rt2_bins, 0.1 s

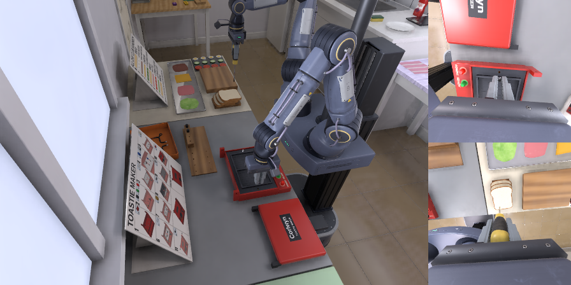R 319 -353 1110, 0 0 -100, 0 -100 0, 29. L 380 263 910, 0 -1 -100, 100 0 0, 8. Base. Camera 662 840 1691, -14 -71 -69, -98 20 -1

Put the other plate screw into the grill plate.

0 128 128 128 128 128 128 254 128 128 124 128 128 128 242 128 128 128
